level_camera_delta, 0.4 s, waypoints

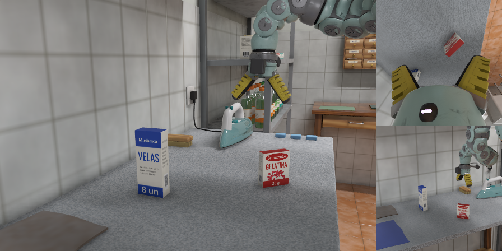R 184 104 808, -5 100 -2, 89 3 -45, 87. Camera 315, 0 20 98, 100 2 0

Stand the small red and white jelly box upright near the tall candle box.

R512507490500446507501
